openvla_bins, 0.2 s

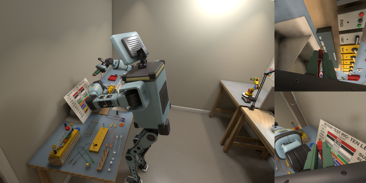R -410 -164 1460, -59 68 -44, -78 -33 53, 11. L -318 46 1592, 24 55 80, -80 -35 48, 11. Base. Camera 995, 8 -87 -49

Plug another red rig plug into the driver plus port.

131 143 145 128 128 128 1 133 143 148 128 128 128 0 128 128 128
